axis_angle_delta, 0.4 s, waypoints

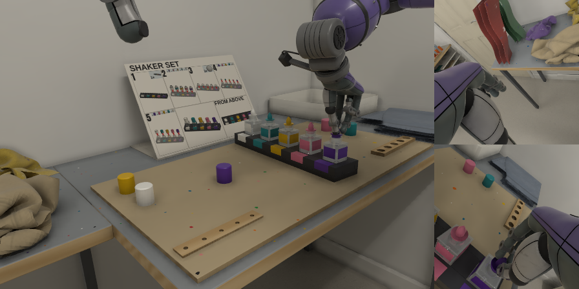R 329 -300 119, -1 -3 -100, -37 -93 3, 3, tips 14 37 124, 25 56 126, 6 54 125, -10 43 56. L 430 330 331, 0 0 -100, -94 -34 0, 96, tips 15 12 123, 21 -106 124, 4 -106 125, -13 -107 122. Base. Camera 247 464 318, 43 -85 -30, -90 -44 -5

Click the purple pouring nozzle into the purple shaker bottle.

right position: -0.1 0.0 -1.2; rotation: 0.39 0.92 -0.10 0.2; gripper: 0.0; thumb: 0.4 1.0 -0.3; index: -0.3 -1.1 -0.5; middle: 0.0 -0.1 0.0; ring: 0.0 0.0 0.0
left position: 0.0 0.0 0.0
base: 0.0 0.0 0.0
